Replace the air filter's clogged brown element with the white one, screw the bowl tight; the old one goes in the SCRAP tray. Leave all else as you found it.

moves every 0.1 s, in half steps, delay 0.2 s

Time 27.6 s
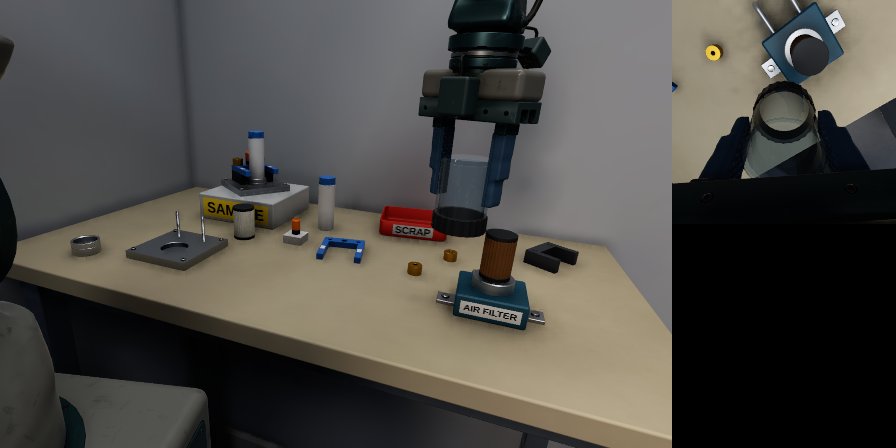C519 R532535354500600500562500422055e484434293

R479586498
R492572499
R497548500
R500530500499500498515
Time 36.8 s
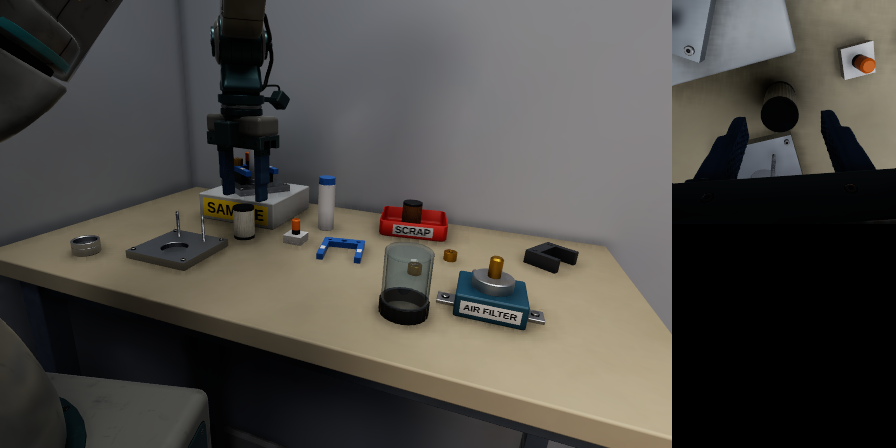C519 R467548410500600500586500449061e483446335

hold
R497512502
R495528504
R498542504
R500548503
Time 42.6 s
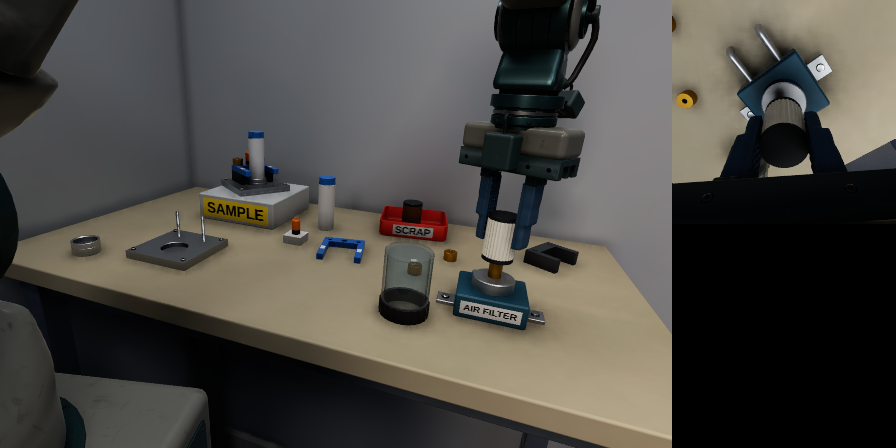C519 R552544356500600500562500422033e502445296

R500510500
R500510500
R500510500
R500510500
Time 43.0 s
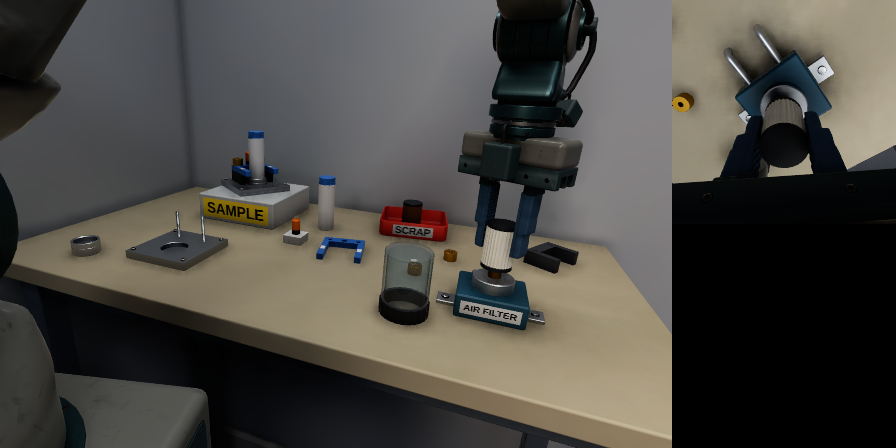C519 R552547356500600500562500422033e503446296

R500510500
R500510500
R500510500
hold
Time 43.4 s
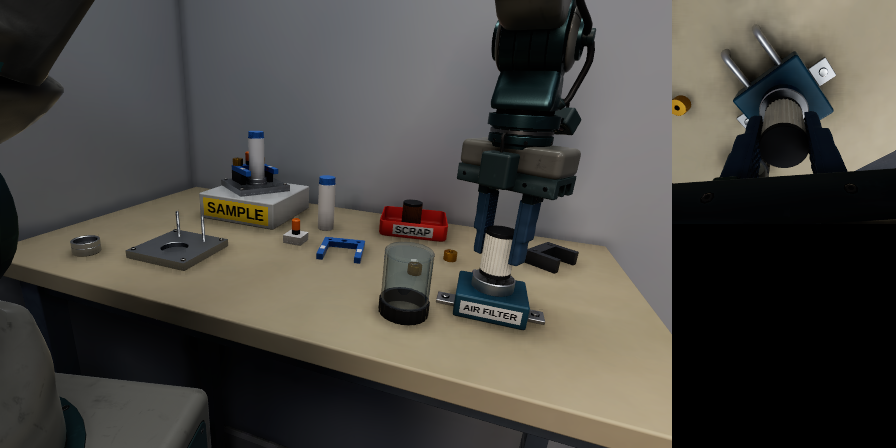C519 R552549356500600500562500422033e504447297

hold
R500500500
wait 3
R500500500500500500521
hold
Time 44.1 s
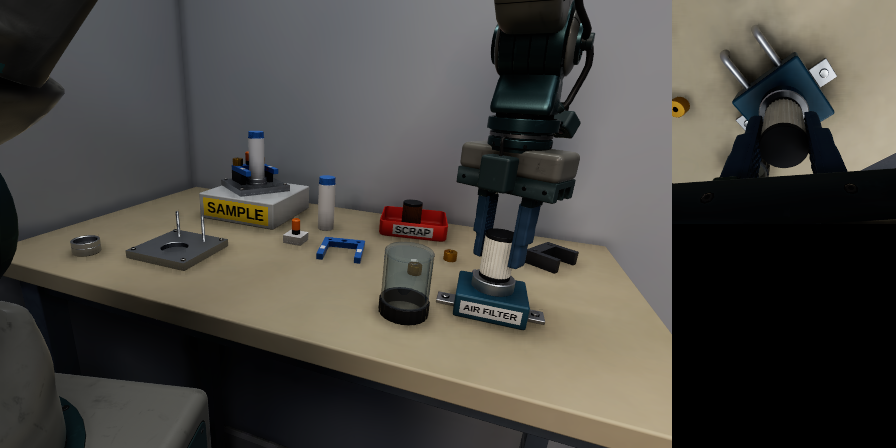C519 R552549356500600500562500422033e504447297

hold
hold
R500494500
R500482500
R499466498
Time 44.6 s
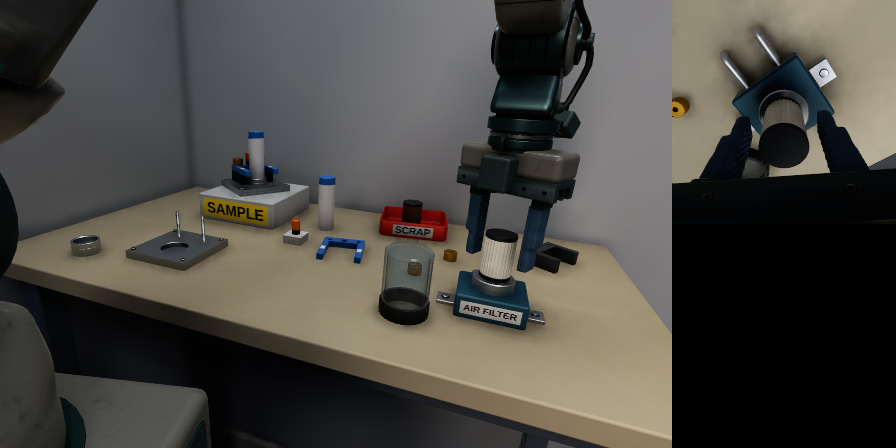C519 R552549356500600500562500422054e504447297

R497450500
R489446498500500500522
R468458497
R444476492
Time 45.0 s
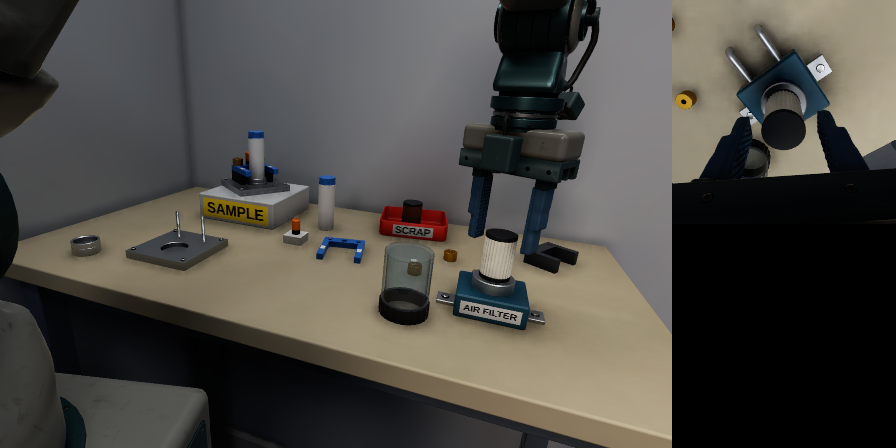C519 R552541356500600500562500422055e499443295

R424494489
R415508487
R416514488
R430518490
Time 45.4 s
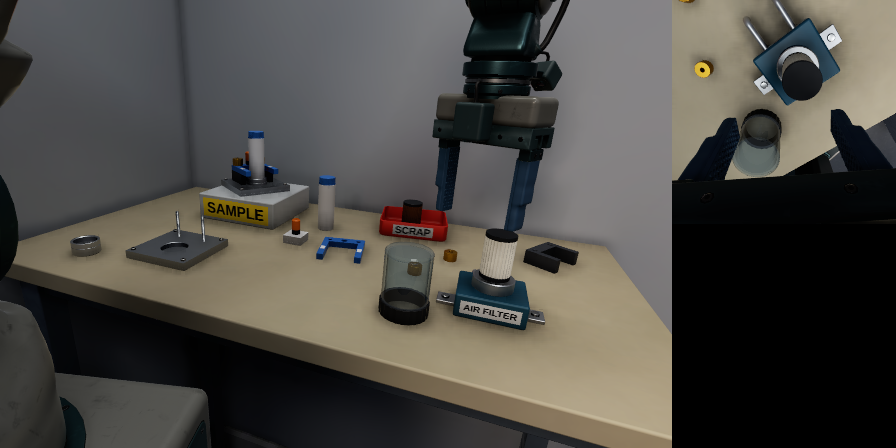C519 R536537354501600500562500422076e487436294

R455522494
R478520497
R492512499
hold
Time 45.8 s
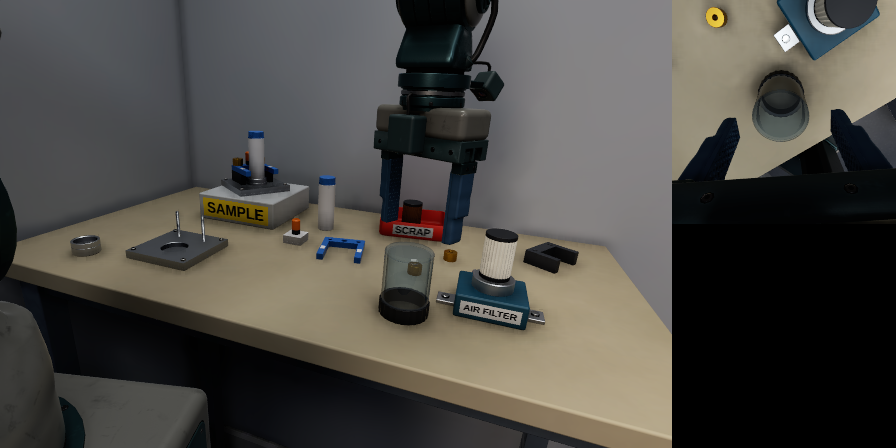C519 R526541353500600500562500422076e481433295

hold
hold
R501514502
R503532500
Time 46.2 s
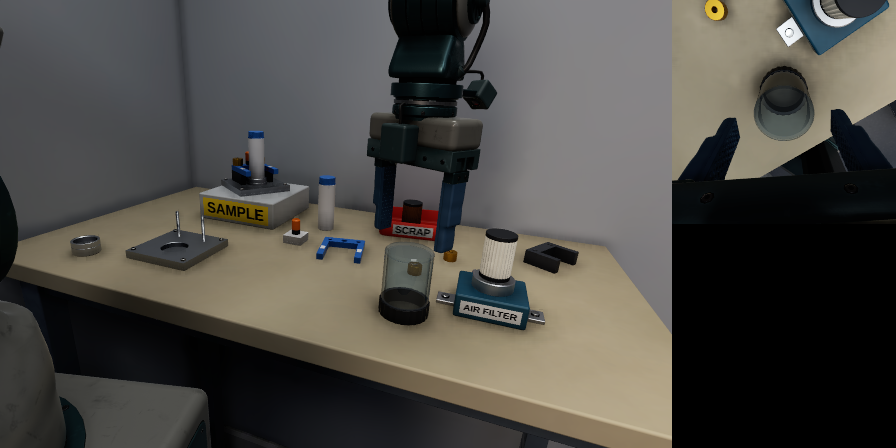C519 R525542353500600500562500422076e481433295

R503552500
R503560500
R501550502
R500534500
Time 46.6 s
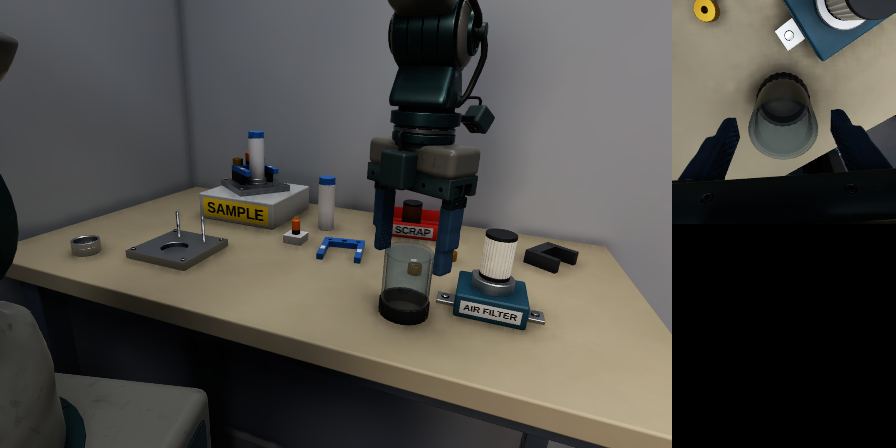C519 R525552353500600500562500422076e488436296

R499518498
hold
hold
R500500500500500500460
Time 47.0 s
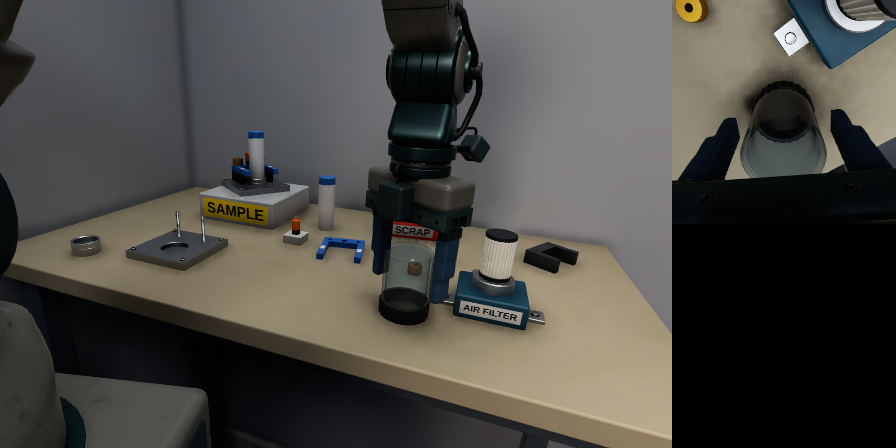C519 R525557353500600500562500422076e491438298

R500500500500500500460
R500500500500500500460
R500500500500500500490
R500500500500500500490
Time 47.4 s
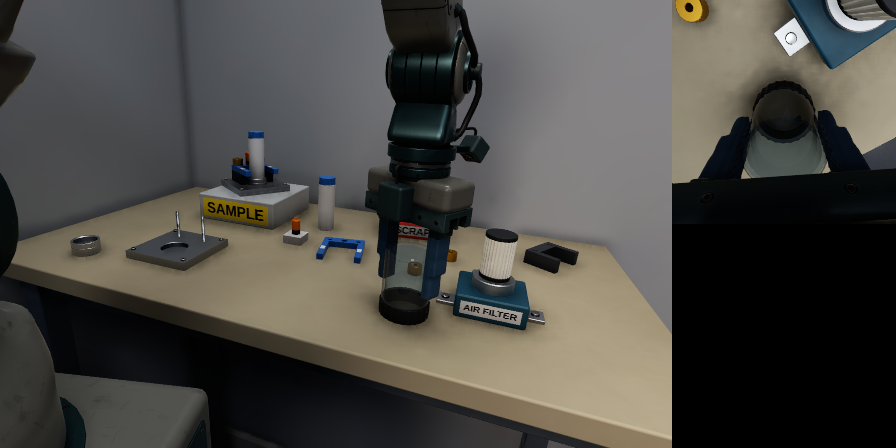C519 R525557353500600500562500422055e491438298

R500498500500500500490
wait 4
R500500500
hold
hold
R500480500
R500454500
R500426500
R506408501
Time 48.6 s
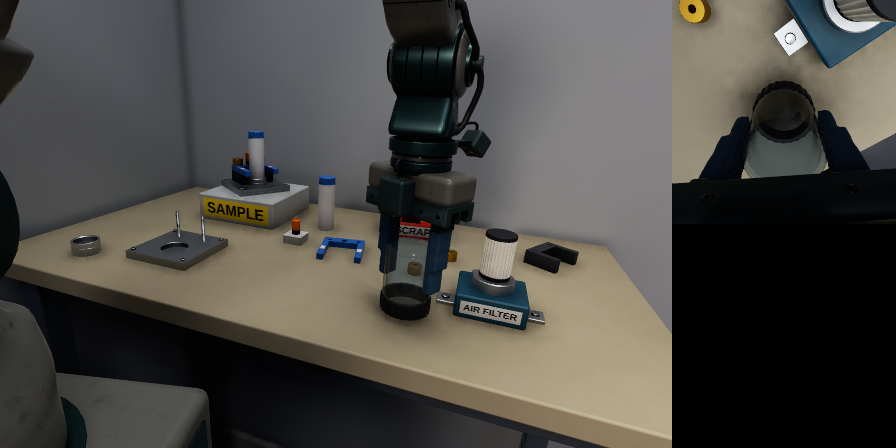C519 R525550353500600500562500422055e488436296

R514400502
R528400504
R550414507e504502489
R570432510
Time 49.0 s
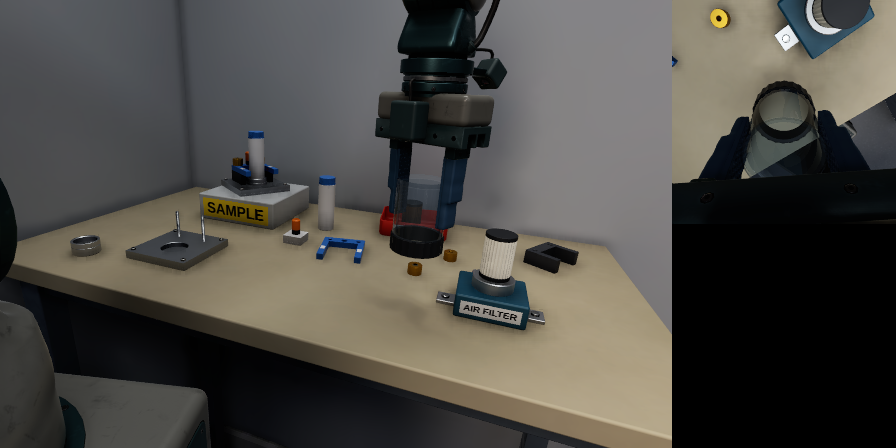C519 R529531353500600500562500422055e478431294

R587458512
R590480512
R570500510
R544510505
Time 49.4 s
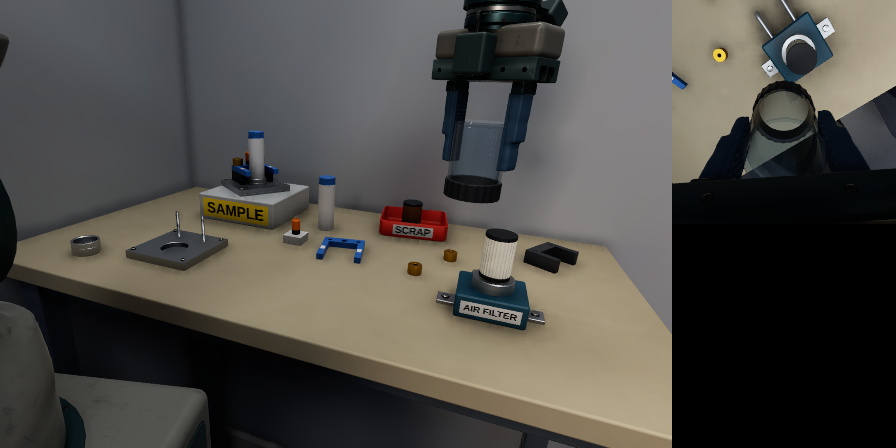C519 R546520355500600500562500422055e489437293

R520508503
hold
R500502500
hold
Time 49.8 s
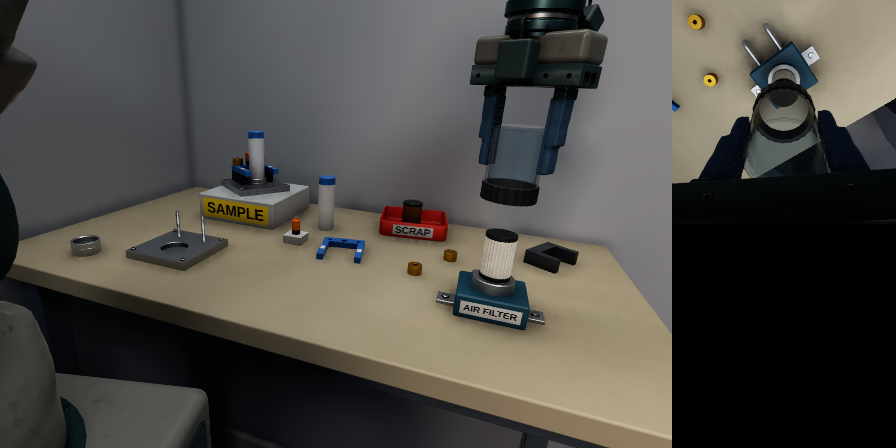C519 R552522356500600500562500422055e494440294

hold
hold
R500518500
R500540500
R501564502
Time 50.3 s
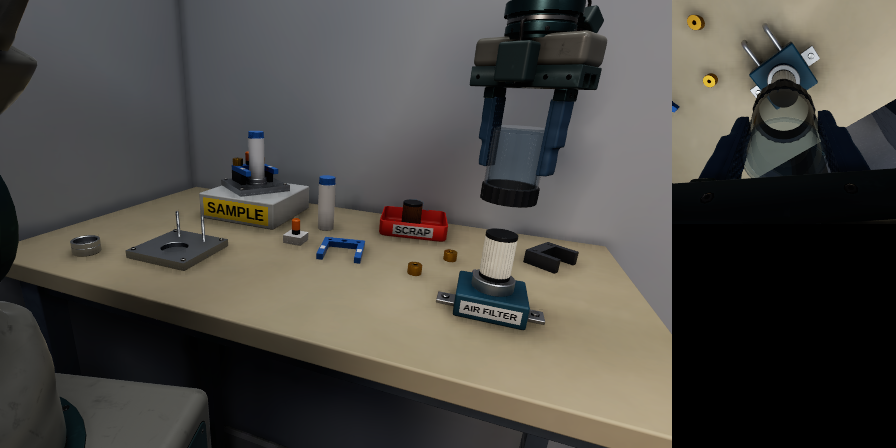C519 R552523356500600500562500422055e494440294

R501578502
R500578500
R500564500
R500542500
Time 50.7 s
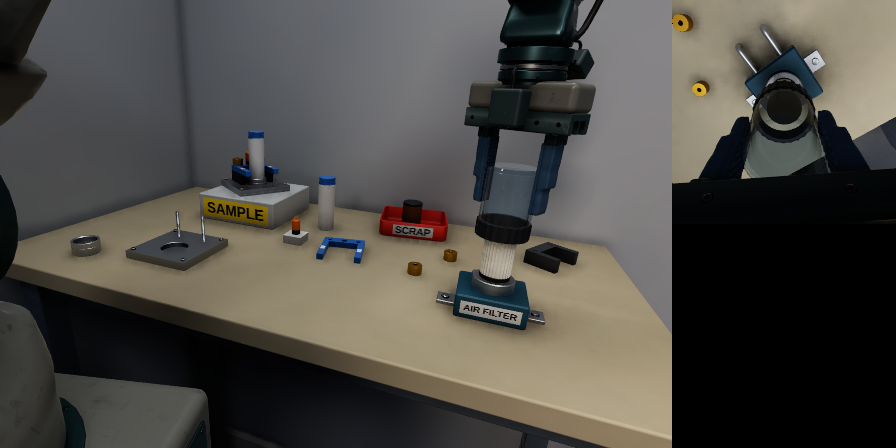C519 R552537356500600500562500422055e500444295

R500526500
R500518500
R499514498
R499508498
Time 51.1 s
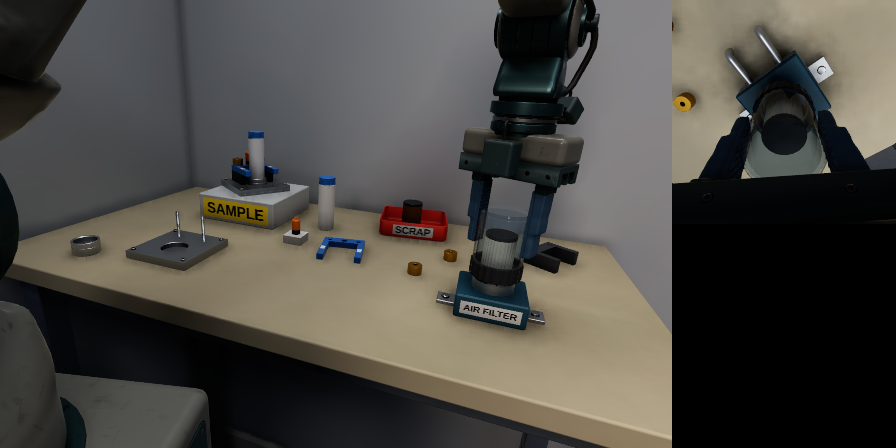C519 R552547356500600500562500422055e503446296

R500502500
R500500500
hold
R500500500500504500500
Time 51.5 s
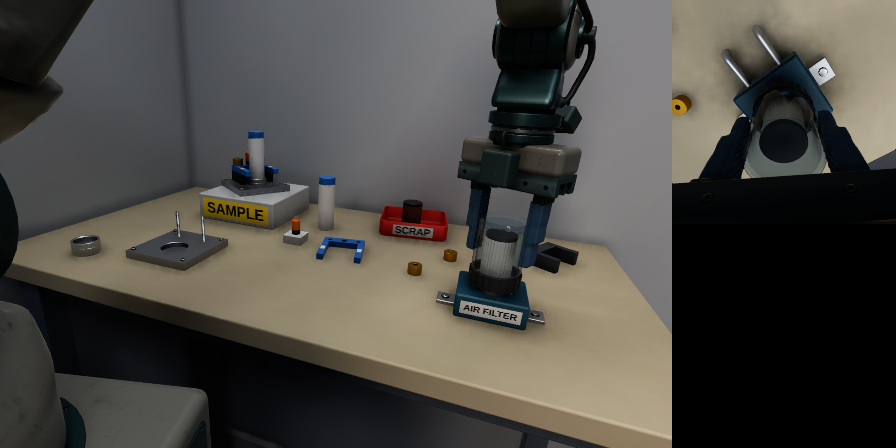C519 R552548356500600500562500422055e503446296

R500500500500528500500
R500500500500558500500
R500500500500584500500
R500500500500598500500
R498500501500604500500
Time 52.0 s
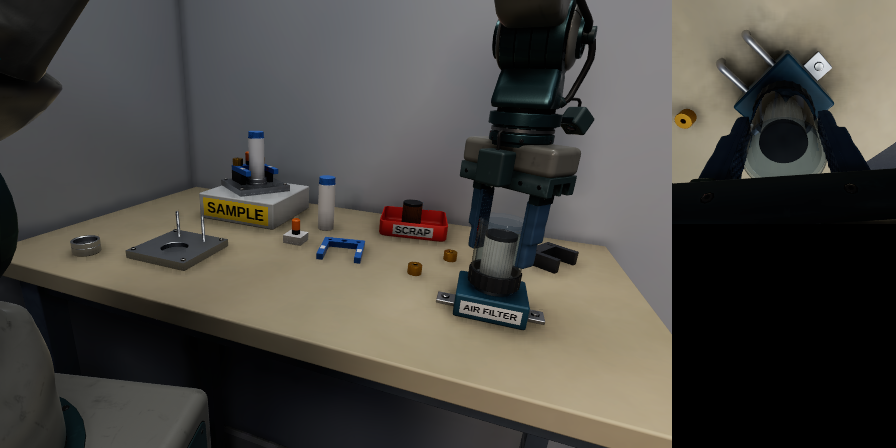C519 R552548356500600500536500407055e501445300

R498502501500606500500
R500502503500606500500
R500502503500606500500
R500502503500608500500
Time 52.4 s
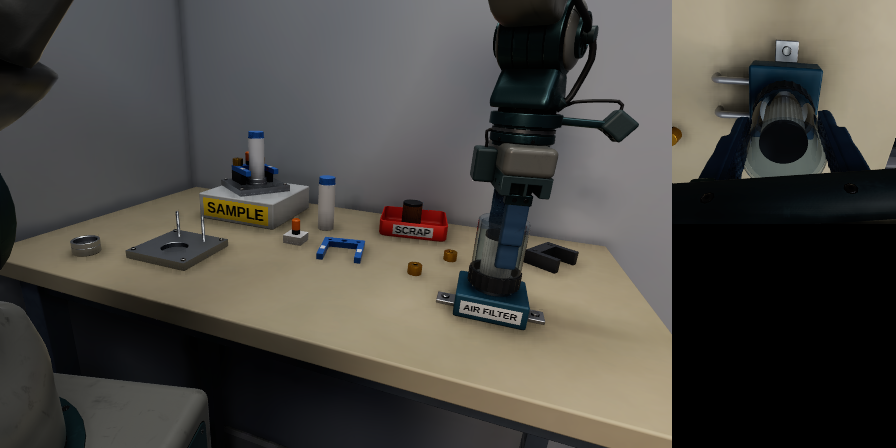C519 R552548356500600500459500409055e497443305

R500502503500608500500e487496520
R501502502500606500500
R502502503500606500500
R502502503500606500500
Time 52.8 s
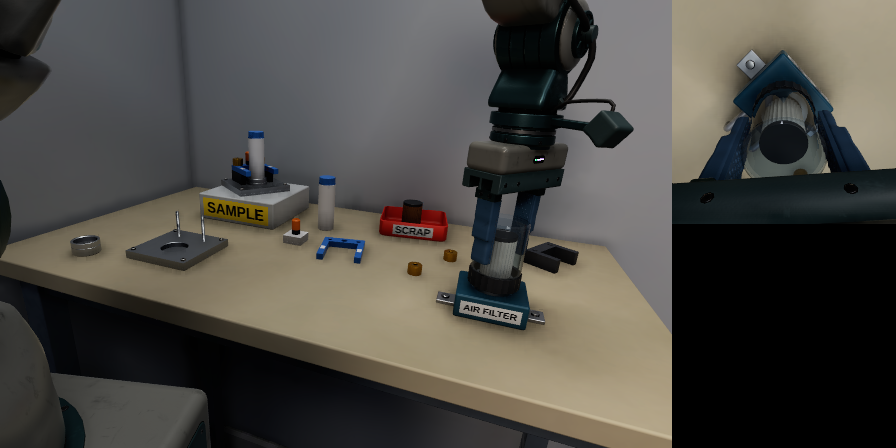C519 R552548355500600500403500476055e494442310

R502502503500606500500
R502502503500606500500
R502502503500606500500
R502502503500606500500
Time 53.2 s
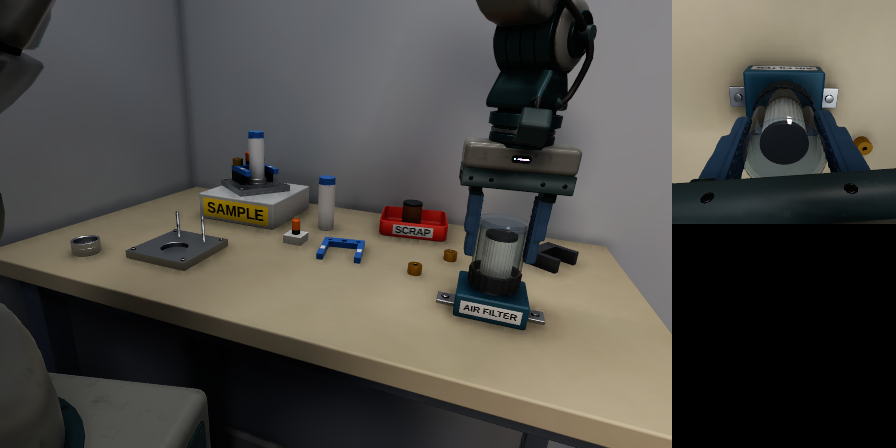C519 R552548355500600500416500554055e490441315

R502504503500606500500
R504504502500606500500
R504504502498608501500
R504504502498608501500
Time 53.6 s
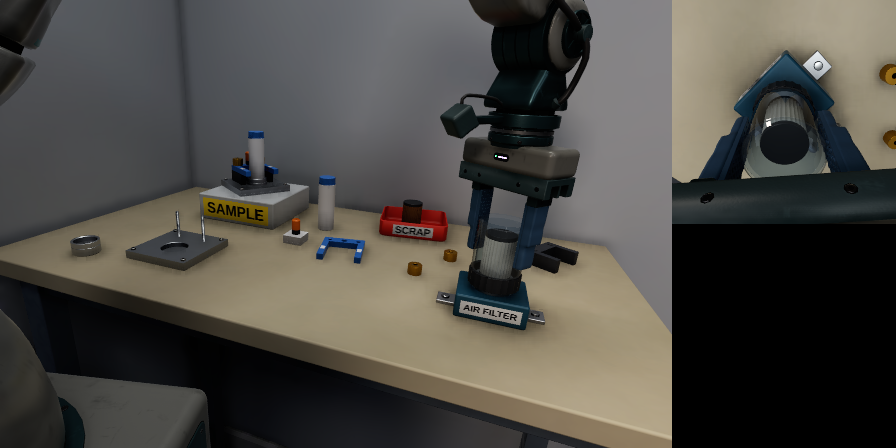C519 R552548356500600500470500595055e487441320

R504504502500606500500e494504519
R504504502500606500500
R504504502501606502500
R503504500501606502500
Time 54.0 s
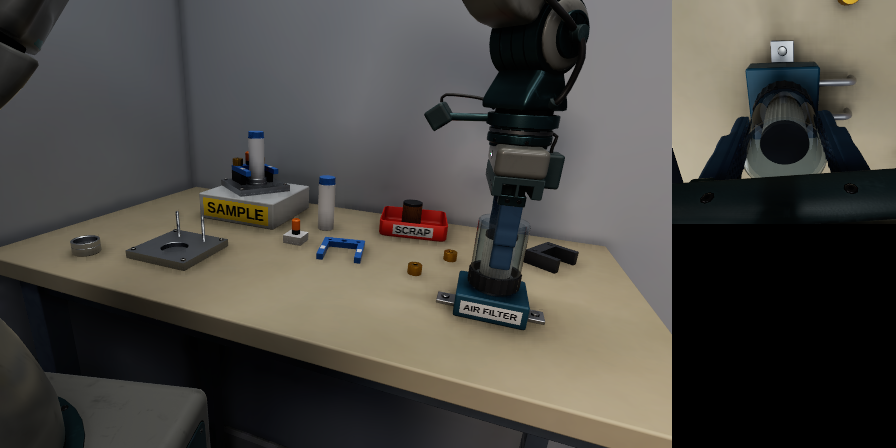C519 R552548356501600500549500587055e484441325

R503504500501606502500
R503506500501606502500
R503506500501606502500
R503506500500608503500
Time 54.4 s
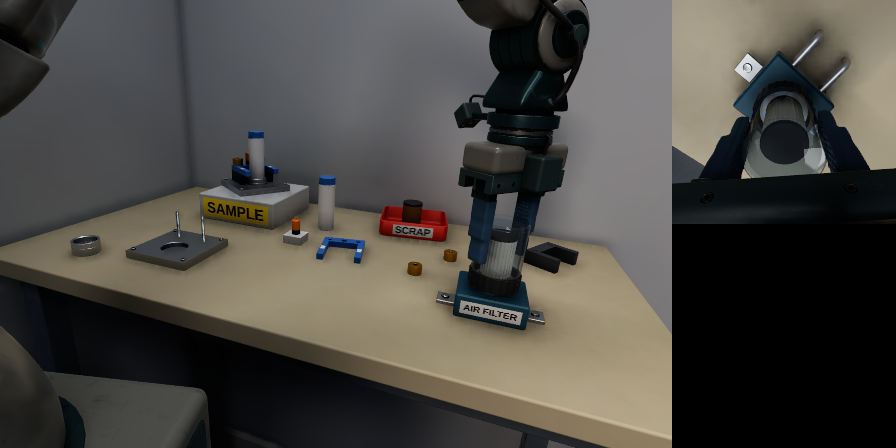C519 R552548356501600500597499525055e482442331

R502506499500608503500
R502506499501606502500
R502506499501602502500
R500506500501586502500
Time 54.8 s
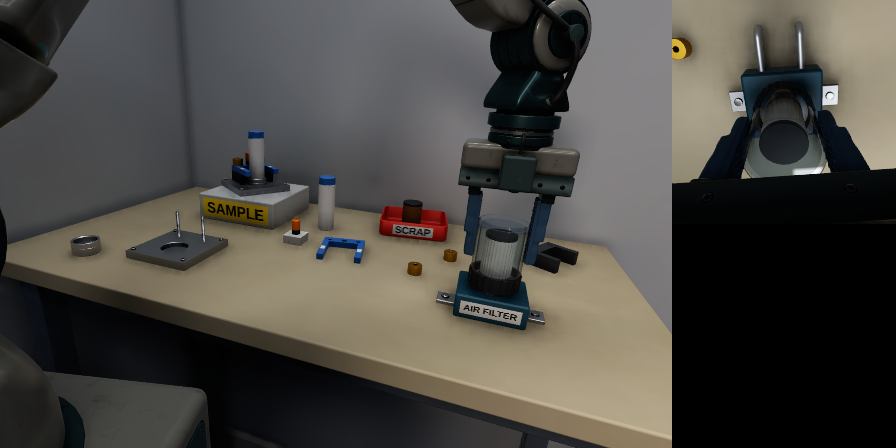C519 R552548356501600500585499447055e478444337

R500508500501564502512
R500508500501532502500
R500506500501500502500e508500494
R502500499501466502500e511494482
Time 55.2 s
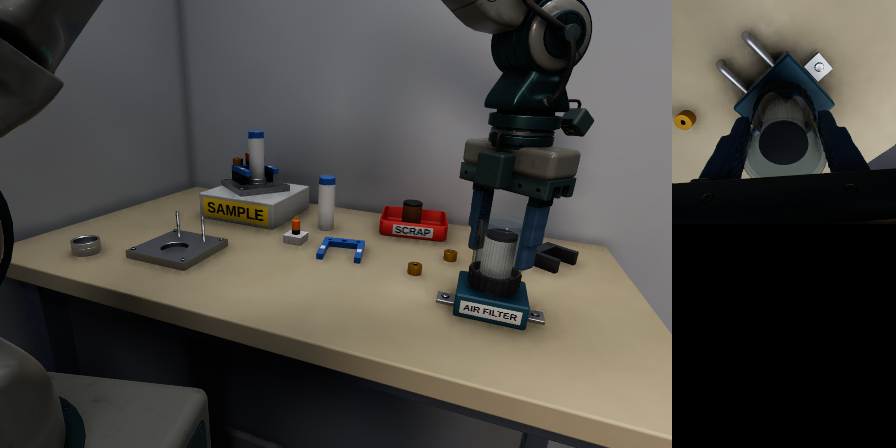C519 R552549356501600500543499410067e477446341

R500498500500438500500
R500500500500416500500
R500500500500402500500
R500500500502396499500
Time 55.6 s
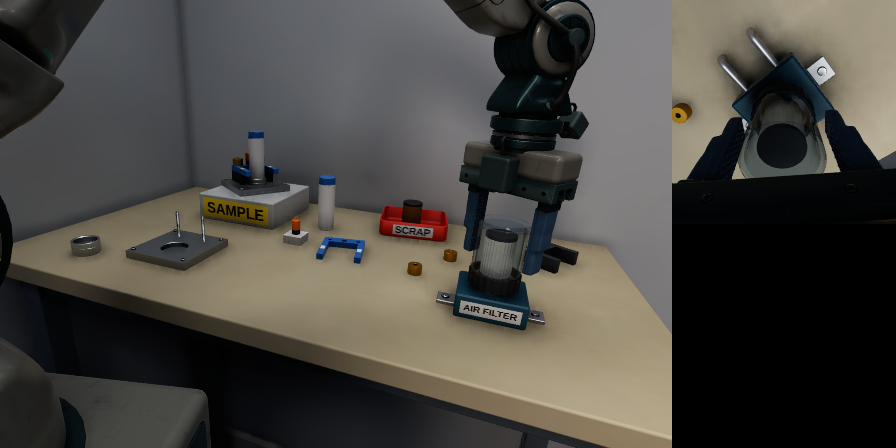C519 R552549356500600500575500434067e479445337

R498500501502394499500
R499500498500394500500
R500498500500394500500
R500498500500394500500
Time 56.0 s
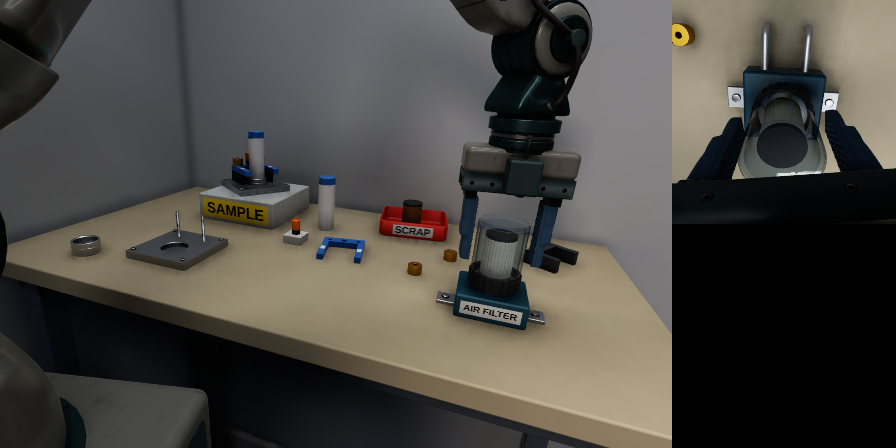C519 R552549356500600500600500498067e482443331

R500500500500394500500
R500500500500396500500
R500500500500396500500e518494471
R500498500500394500500
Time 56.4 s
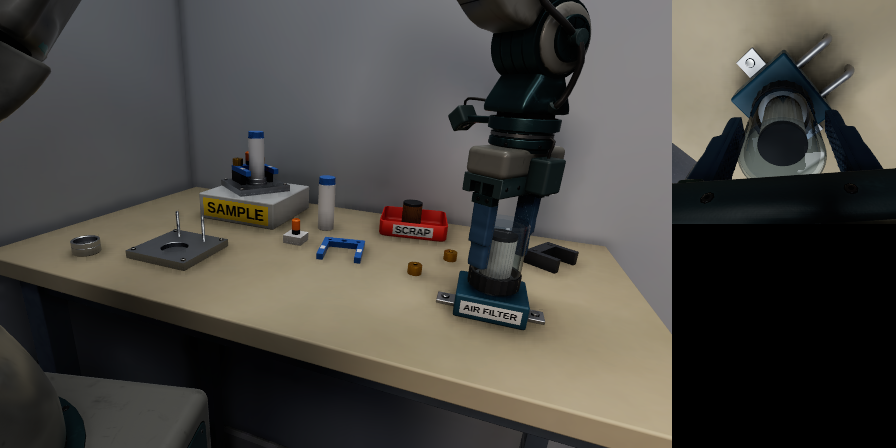C519 R552549356500600500564500577067e484442326

R500498500500394500500
R498500501500394500500
R500500500500394500500
R502500499500394500500
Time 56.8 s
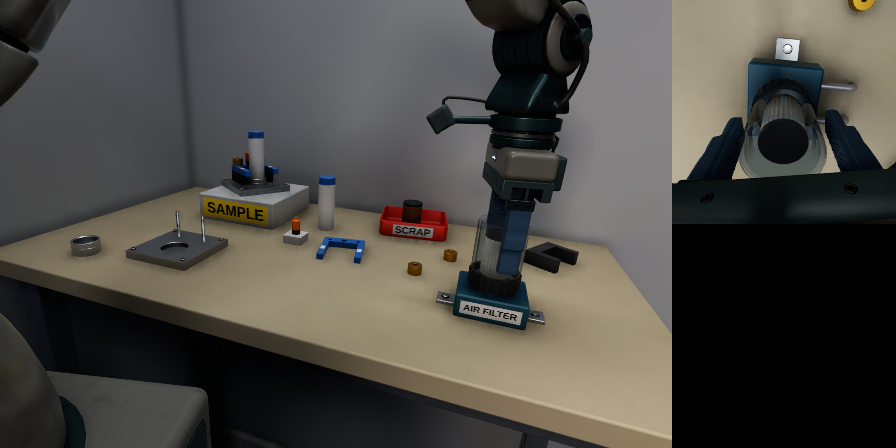C519 R552549356500600500489500599067e488441321

R500500500500394500500
R497500500500396500500
R499500498500396500500
R500500500500394500500
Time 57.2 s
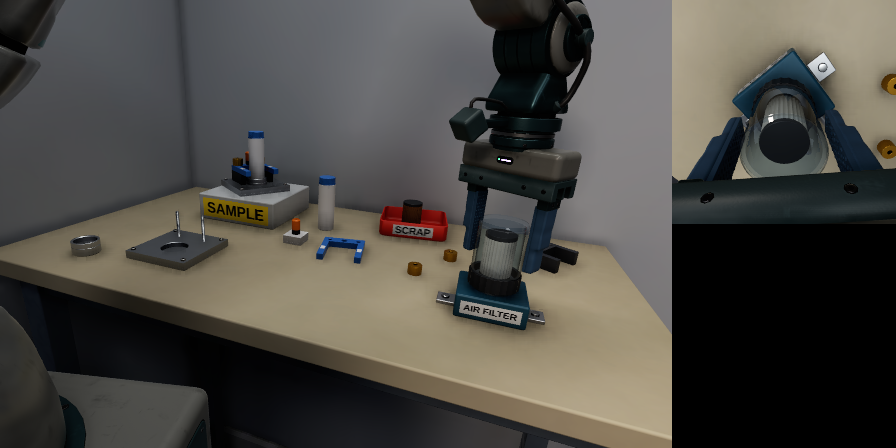C519 R552549356500600500427500568067e490441316

R500500500500394500500e519506473
R500500500500394500500
R502498499500394500500
R500500500500394500500
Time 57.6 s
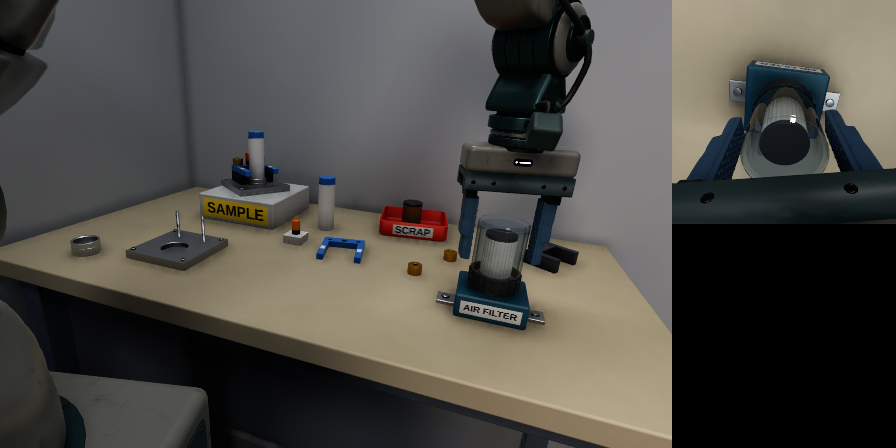C519 R552549356500600500400500495067e494442310

R500500500500394500500
R500500500500396500500
R500500500500396500500
R500500500500394500500
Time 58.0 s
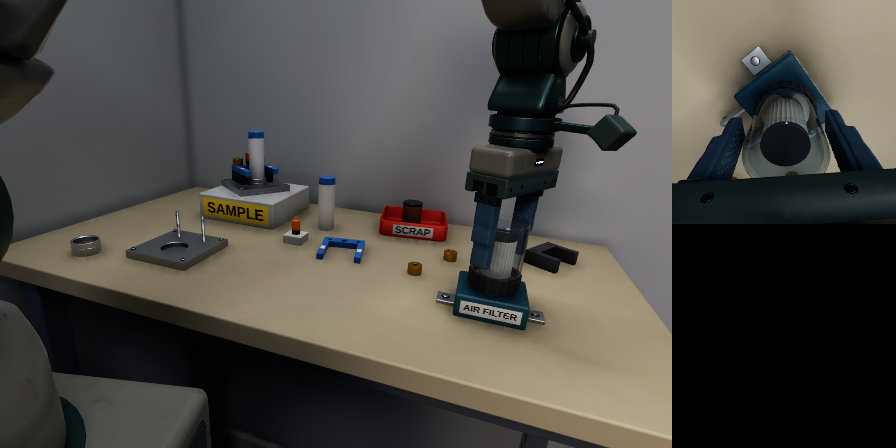C519 R552549356500600500434500425067e497443306

R500500500500394500500
R500500500500394500500e523512470
R500500500500398500500
R500500500500414500500
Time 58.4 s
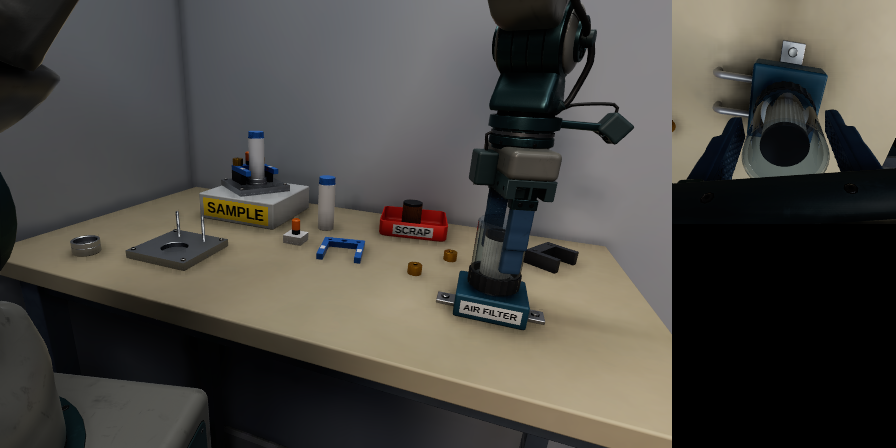C519 R552549356500600500508500400067e501445300

R498500501500436500500
R499500498500466500500
R499500498
R500500500
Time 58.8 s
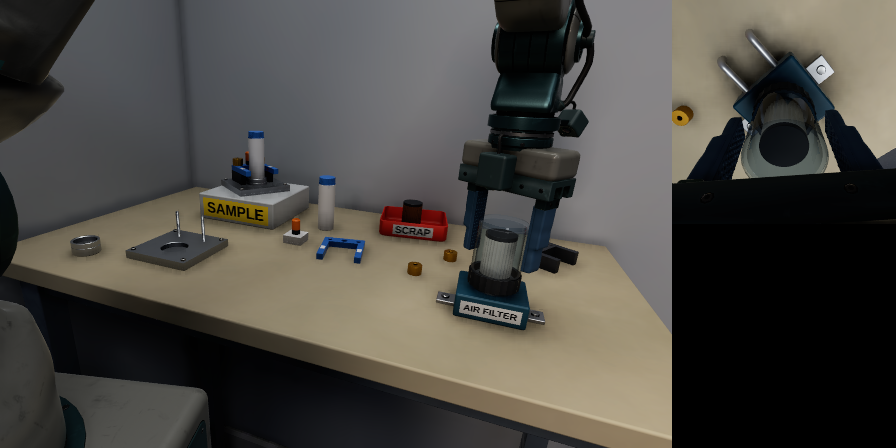C519 R552549356500600500562500422067e504447296

hold
R500500500500500500460
R500500500500504500460
R500500500500512500460
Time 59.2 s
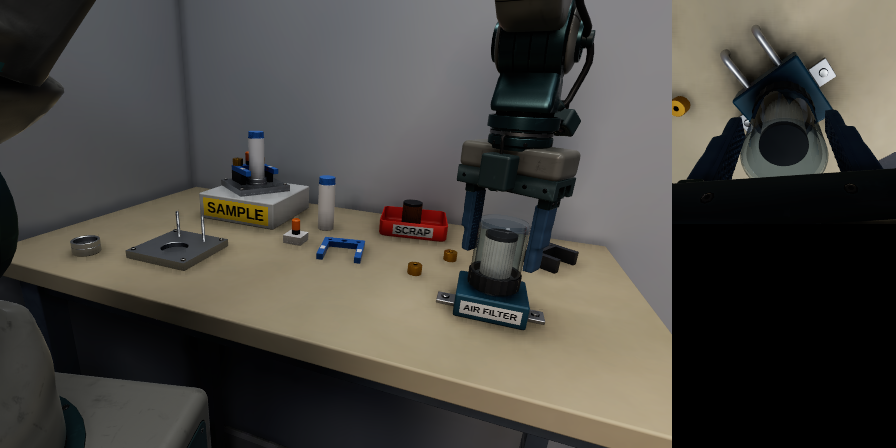C519 R552549356500600500562500422055e504447296

R500500500500536500490
R500500500500560500490
R500500500500582500490
R500500500500598500500
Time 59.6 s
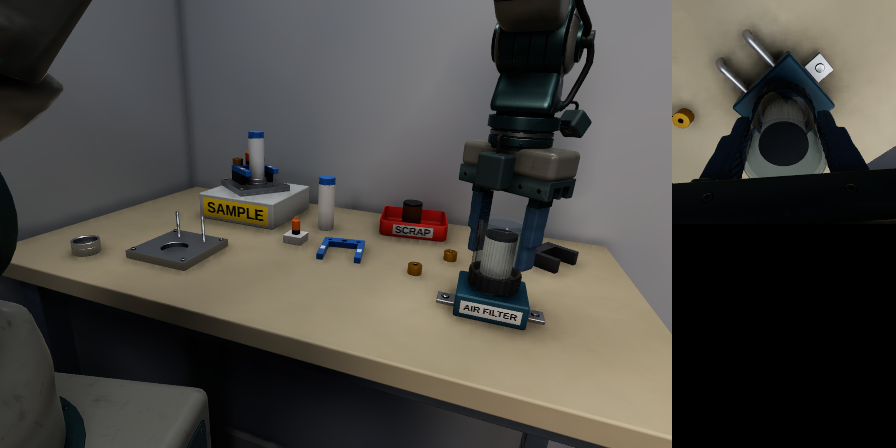C519 R552549356500600500533500406055e502446298

R500500500500604500500
R498500501500606500500
R500500503500606500500
R500500503500606500500
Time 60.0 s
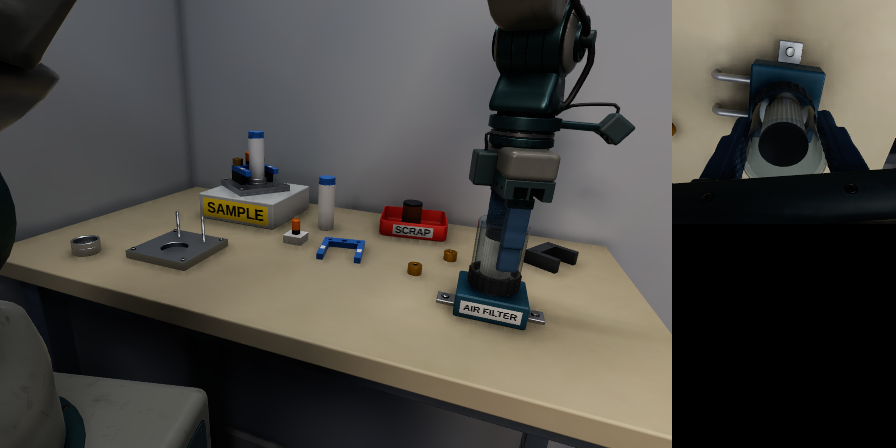C519 R552549356500600500456500410055e498443304

R500500503500606500500
R501500502500606500500
R501500502500606500500e488496517
R502500503500606500500
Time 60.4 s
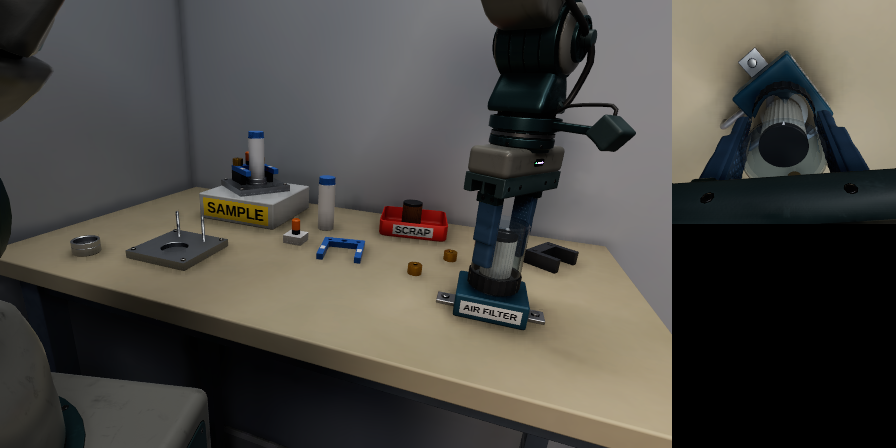C519 R552549356500600500408500460055e495442310

R502500503500606500500
R502500503500606500500
R502500503500606500500
R502500503500606500500
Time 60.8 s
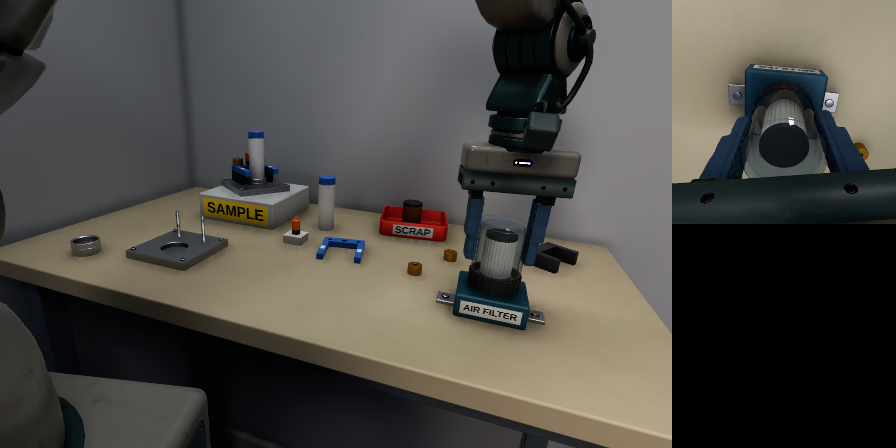C519 R552549355500600500412500547055e492441314

R502500503500604500500
R504500502500604500500
R504500502500606500500
R504500502500606500500
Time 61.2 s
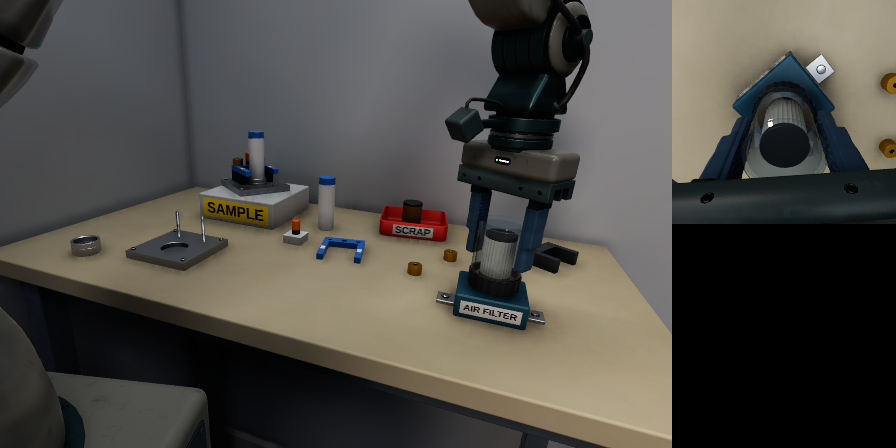C519 R552549356500600500463500593055e488441319

R504500502500606500500
R504500502498606501500
R504500502498606501500e492504519
R503500500498606501500
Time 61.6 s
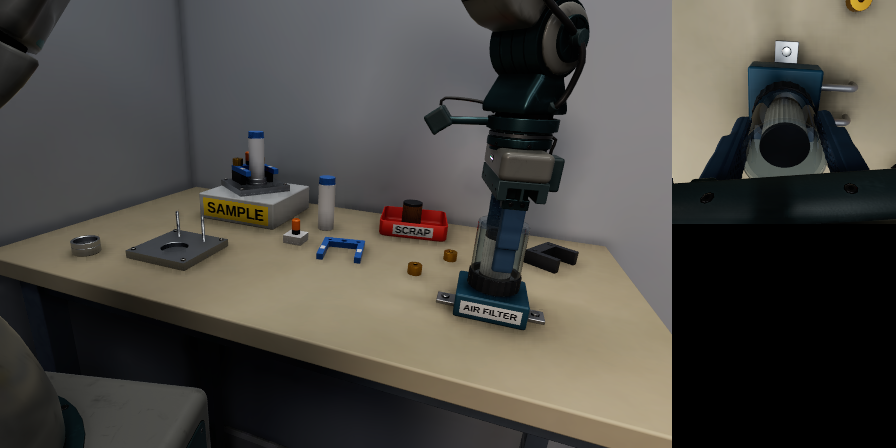C519 R552549356500600500541500591055e485441325

R503500500501606502500
R503500500500606503500
R503500500500606503500
R503500500500606503500
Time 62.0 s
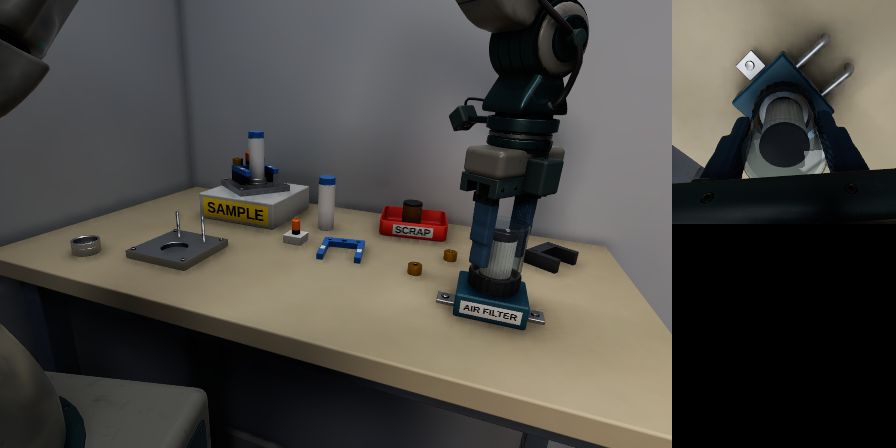C519 R552549356501600500594500534055e483442329

R503500500500604503500
R502500499501604502500
R502500499501606502500
R502500499501604502500
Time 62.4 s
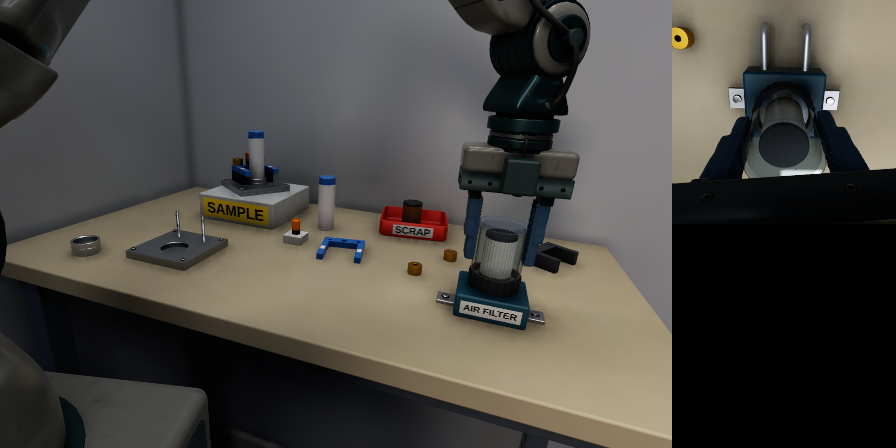C519 R552549356501600500590499456054e479444335

R502500499501586502500
R500500500501562502513
R500500500501530502500
R500500500501500502500
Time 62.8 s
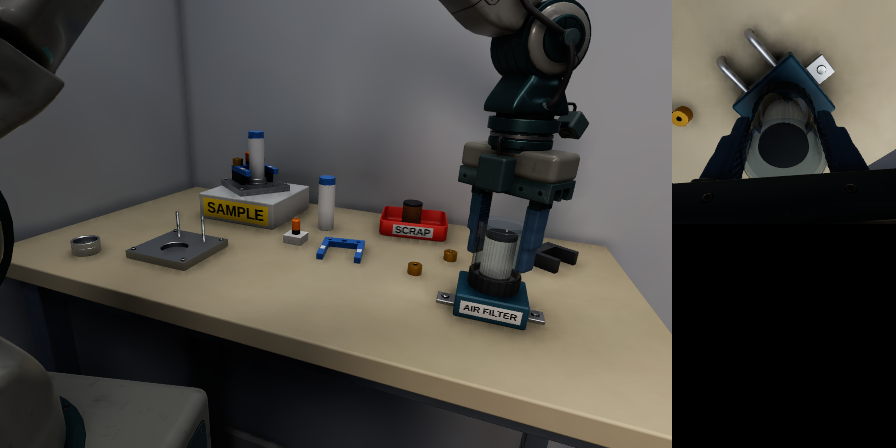C519 R552549356501600500543499410067e477446341

R500502500501466502500
R500500500500440500500
R500500500500418500500e514488472
R500500500500402500500
